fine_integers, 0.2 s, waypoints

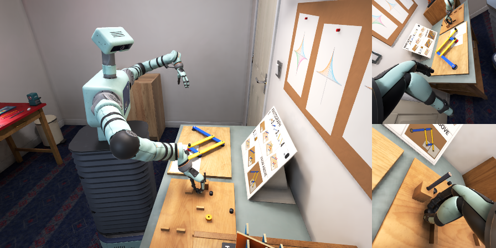R 426 -390 27, 0 0 -100, 79 -61 0, 11, tips 13 24 104, 18 49 106, 3 46 106. L 420 369 273, 0 0 -100, -50 87 0, 81, tips 13 10 103, 18 -89 104, 3 -90 105. Base. Camera 348 -1105 734, 5 88 -46, 100 -8 -5
42560,-39038,2651,-28201,-13771,60,1087,1302,2401,10444,1802,4855,10564,311,4640,10568,42021,36869,27283,-8145,30323,48,8060,1277,1034,10331,1779,-8903,10426,345,-8952,10525,0,0,0

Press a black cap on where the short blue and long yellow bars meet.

42585,-38943,2621,-28199,-13770,59,0,1302,3101,10344,1802,4355,10464,393,4713,10476,42007,36867,27291,-8147,30327,50,8060,1277,1030,10332,1780,-8899,10427,345,-8948,10526,7,-16,0
